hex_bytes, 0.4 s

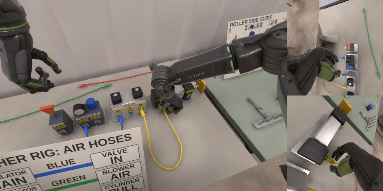R 96 547 333, -28 95 -15, 91 31 26, 22, tips 14 28 124, 24 65 125, 6 65 125, -10 41 61, -21 39 56. L -246 270 270, 28 89 37, 53 -46 71, 26, tips 15 -26 124, 24 -67 125, 6 -67 125, -10 -40 66, -21 -39 59. Base. Camera 601, 0 79 61, 100 0 0

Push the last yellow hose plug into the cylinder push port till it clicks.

800800800800800800DE980883D80A7FF7CC8008047C380A8007EF81A7FA7FE814800800800800800800BB4800800800800800800800800800800800800800800800800800800
